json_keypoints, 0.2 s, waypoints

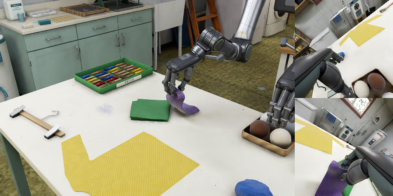R 760 -230 101, 22 -9 -97, 91 -35 24, 8, tips 15 42 148, 29 66 150, 8 69 150, -12 51 67, -26 50 61. L 713 160 158, 0 0 -100, -100 0 0, 114, tips 18 13 147, 25 -124 148, 5 -125 149, -15 -125 145, -33 -123 122. Camera 1521 433 614, -60 -65 -47, -73 69 -2
{"right": {"points": [733.8, -219.3, 217.2, 747.8, -225.3, 97.4, 773.1, -235.0, 104.0], "thumb": [15.0, 41.5, 147.9], "index": [28.6, 65.6, 149.7], "middle": [8.1, 68.8, 149.6], "ring": [-12.0, 50.7, 66.8], "little": [-26.0, 49.7, 60.6]}, "left": {"points": [713.1, 159.9, 278.0, 645.8, 159.9, 158.1, 780.0, 160.0, 157.9], "thumb": [17.9, 12.6, 147.0], "index": [25.1, -124.1, 148.4], "middle": [4.8, -124.5, 149.1], "ring": [-14.9, -125.3, 144.7], "little": [-33.4, -123.0, 122.4]}}

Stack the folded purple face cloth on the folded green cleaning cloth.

{"right": {"points": [738.6, -255.0, 217.9, 766.5, -273.1, 102.2, 782.7, -282.5, 109.3], "thumb": [18.4, 52.1, 145.3], "index": [26.9, 59.9, 147.5], "middle": [7.1, 61.8, 146.6], "ring": [-12.0, 51.0, 66.8], "little": [-24.9, 48.4, 61.6]}, "left": {"points": [712.8, 160.1, 278.1, 645.6, 160.2, 158.2, 779.8, 160.2, 158.0]}}
